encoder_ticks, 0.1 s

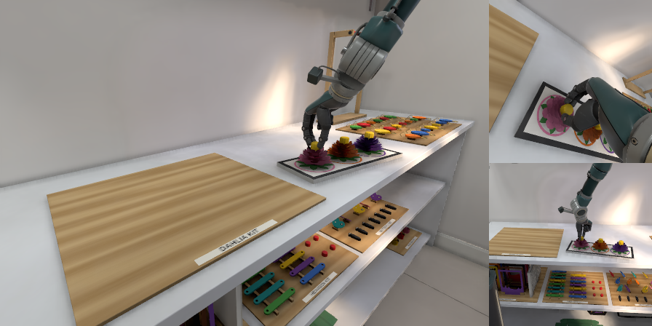R joints -11 97 -51 112 -4 -36 126, 319 -479 78, 0 0 -100, 85 -53 0, 20, tips 15 28 124, 24 62 125, 7 63 126, -10 41 60, -21 40 54. Torso joints 809. Base. Camera 100 158 261, 54 -77 -35, -82 -57 -2
1928,3152,1470,3322,1998,1643,3479,20,15,28,124,24,62,125,7,63,126,-10,41,60,-21,40,54,809,0,0,2048

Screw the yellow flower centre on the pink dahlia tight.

1929,3150,1469,3323,2000,1635,3482,5,15,33,123,23,59,124,6,60,124,-10,41,59,-21,40,54,809,0,0,2048
